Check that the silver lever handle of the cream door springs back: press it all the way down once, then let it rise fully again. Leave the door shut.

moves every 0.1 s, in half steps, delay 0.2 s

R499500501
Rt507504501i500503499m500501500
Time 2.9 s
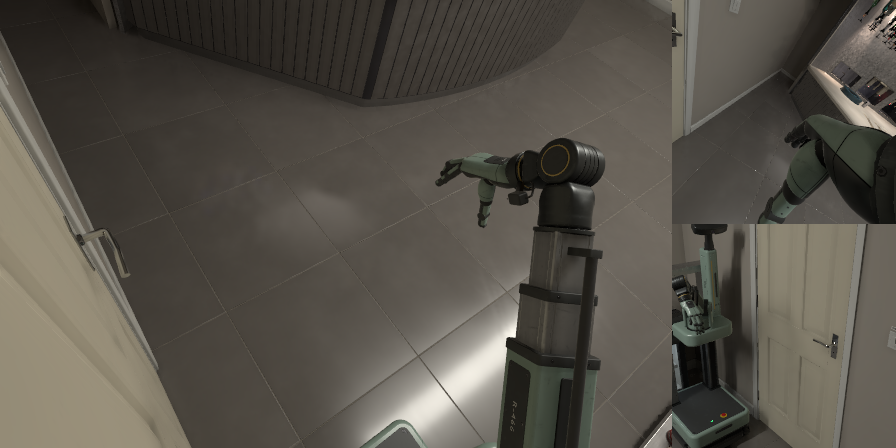C553 R586656386501600501442500582096t515488623i521606624m504606625r487607622e605620346

Rt537526501i501509496m500509499r500504499
Rt558557487i503525486m500522495r499513495
Rt550582467i505530479m500539483r497528485
Rt510588453i505530475m500535479r496531480
Rt485562464i503516485m501522484r496521484
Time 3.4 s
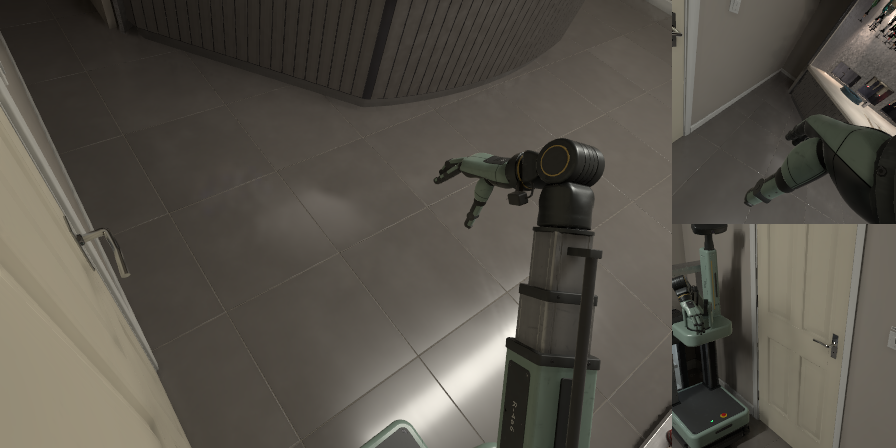C553 R586656386501600501442500582089t552511624i522615620m504616624r487612620e605620346

Rm501509491r498511489
Rt487512493i500503496
Rt493505498
R493502499500498500500
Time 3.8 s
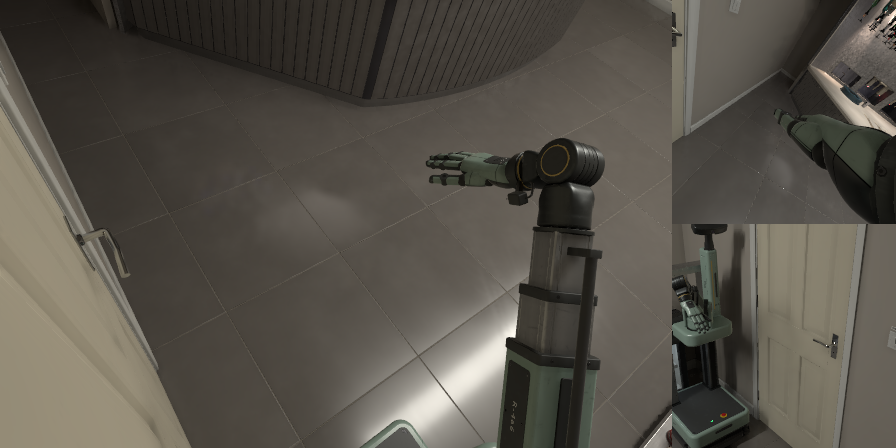C553 R586656386501600501442500582033t563599577i527642599m504652604r483642600e605620346

R481504496500494503500i500500499
R459512489502488504500
R434522482503482508500i500501499
R409532475503476511500i500501499
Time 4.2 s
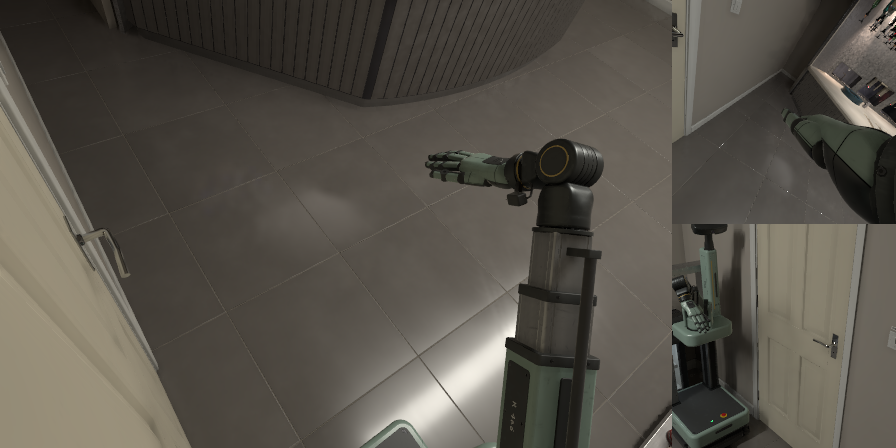C553 R585656385500600501441500581028t556604574i526641601m505653602r483644597e604620346

R390538474503470514500i501504495
R379540475503468517500
R375540476503468517500
R375540476503468517500
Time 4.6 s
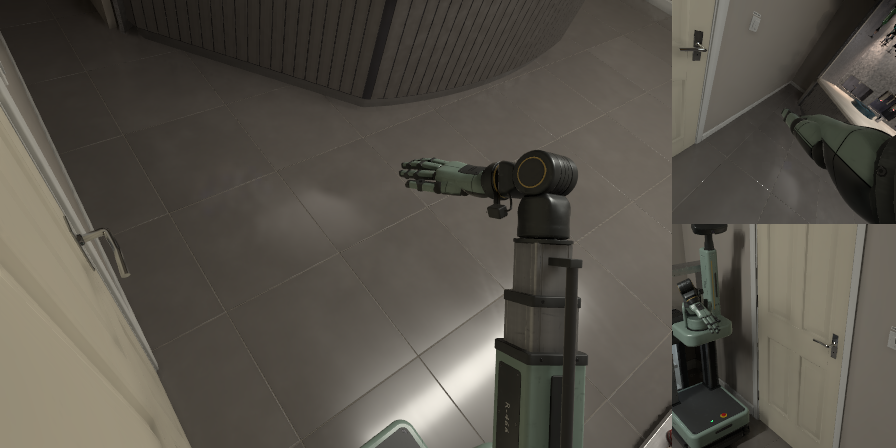C553 R572661382495600502432495573028t556604574i526641601m505653602r483644597e597626344

R376542475505468515500
R375542476505468515500
R375544479505468515500
R373544480503468517500
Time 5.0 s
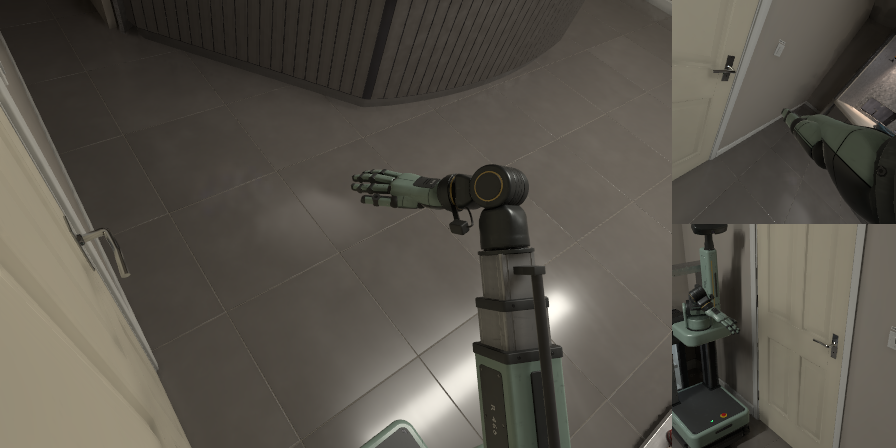C553 R548669377485599503419486557028t556604574i527641600m505653602r483644597e583636343

R372544482503468517500
R369542482503468517500
R368538483503468517500
R368538483503468517500
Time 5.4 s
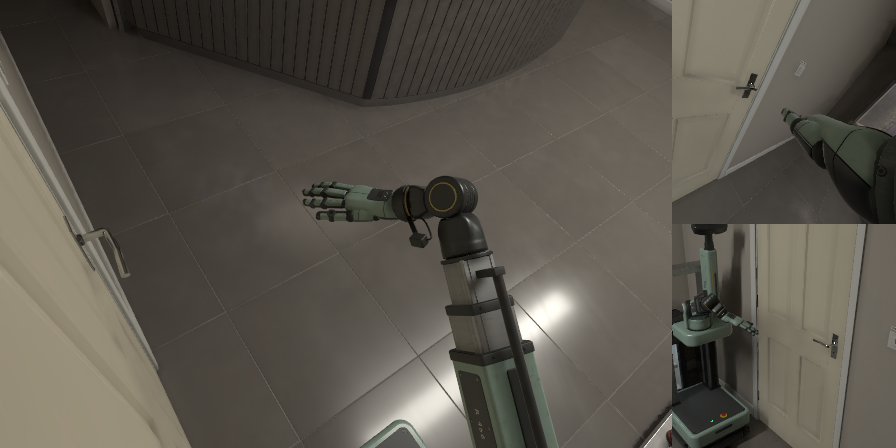C553 R529676374477597501412479542028t556604574i527641600m505653602r483644597e573643345

R368538483503468517500
R368540483505468518500
R369538485505468518500
R369538485505468518500
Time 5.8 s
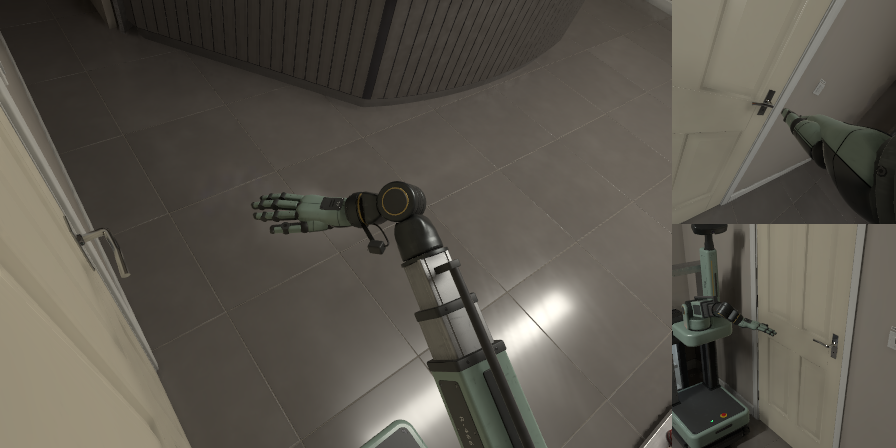C553 R507682371469595498408470525028t556604574i527641600m505653602r483644597e558651348

R369538482505466515500
R368538483505466515500
R367538488503466517500
R368538492505464518500
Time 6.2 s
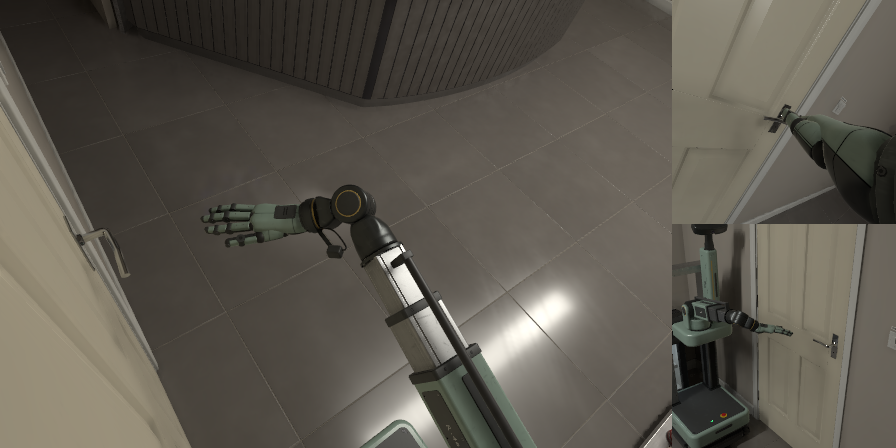C553 R484689367461592494408461506028t556604574i527641600m505653602r483644597e542659353

R370538493505464518500
R378538493505464518500
R388536491503466517500
R409530492503472514500
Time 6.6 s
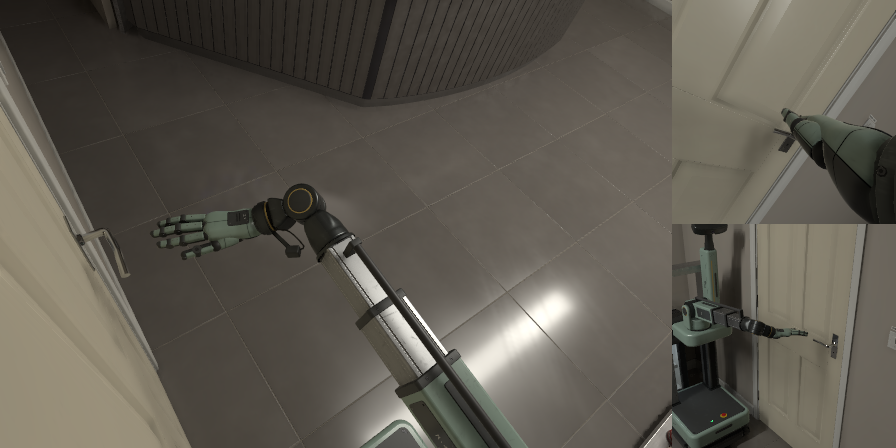C553 R462695365454588488413453486028t556604574i527641600m505653602r483644597e522667360

R432522494502480510500
R459512497502488507500
hold
hold
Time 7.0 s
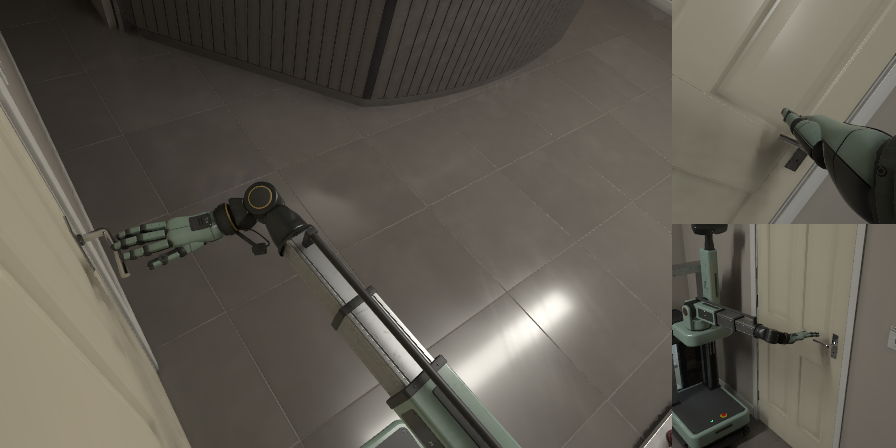C553 R444701363450585481421447470028t556604574i527641600m505653602r483644597e506674366

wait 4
R501498501
hold
hold
R499504501
R494512500
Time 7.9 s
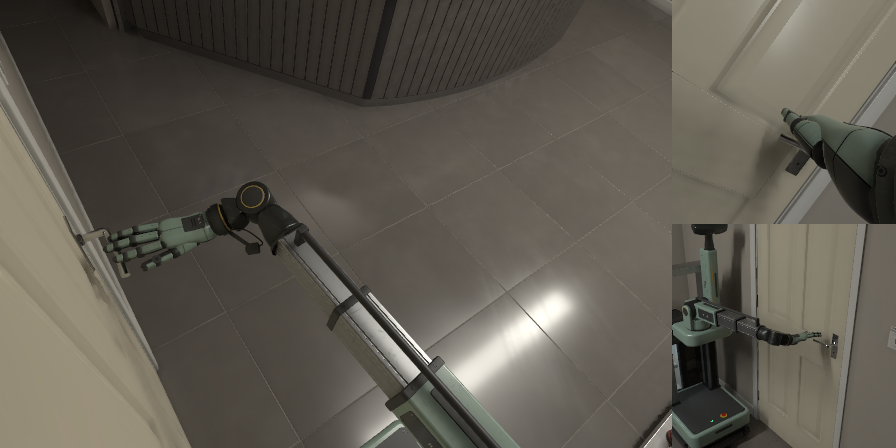C553 R442702363449584480423445468028t556604574i527641600m505653602r483644597e504675367

R486526500
R477538501501498501500
R475550504510498507500
R476558505519500512500
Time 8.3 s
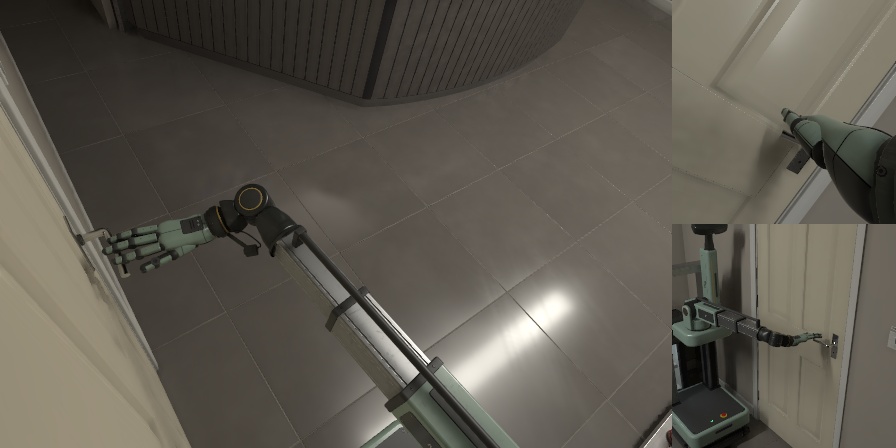C553 R441704363449584480423445468028t556604574i527641600m505653602r483644597e503677368

R481556512526500519500
R484548518532500522500
R484542523533500523500i500502497
R482540525536502523500i500502496r500499501
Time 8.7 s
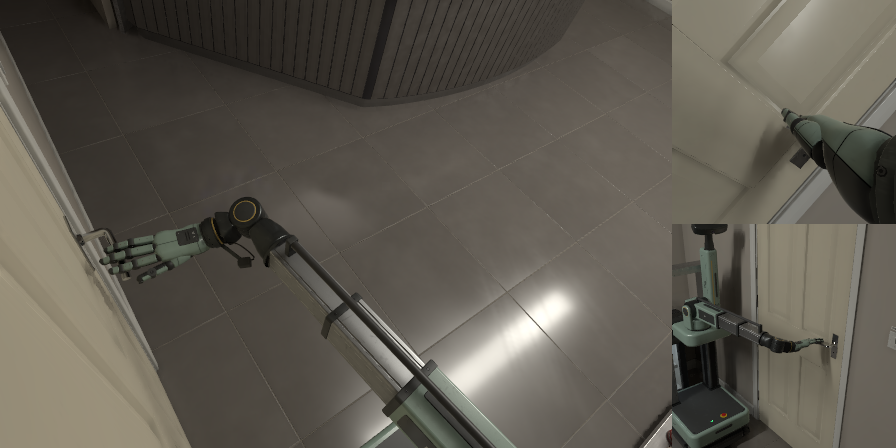C553 R436714364443581489427443462029t556604574i527642599m505653602r483645597e500685367

R478538526536502523500
R475536526536502523500i499502496r499499502
R476532529533500523500i499502496r499500501
R477528531532500522500i500502496r499498502
